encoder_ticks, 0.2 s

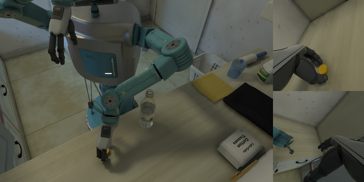R joints 142 5 -72 85 -91 108 -100, 450 31 1196, 0 0 -100, 100 0 0, 92, tips 15 -7 124, 21 100 125, 4 101 125. L joints -50 146 50 105 64 -53 88, 609 185 861, 0 0 -100, -100 -9 0, 37, tips 15 -20 124, 24 -72 125, 6 -73 125. Torso joints 185. Camera 915 351 1577, -67 -12 -74, -21 98 4
3667,2105,1234,3014,1018,3282,912,92,15,-7,124,21,100,125,4,101,125,1476,3708,2623,3238,2773,1445,3050,37,15,-20,124,24,-72,125,6,-73,125,185

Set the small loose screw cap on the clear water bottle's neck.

3666,2105,1234,3014,1018,3282,911,87,15,-5,124,21,99,125,4,99,125,1463,3712,2618,3234,2756,1451,3062,19,15,-30,124,24,-62,125,6,-63,125,185
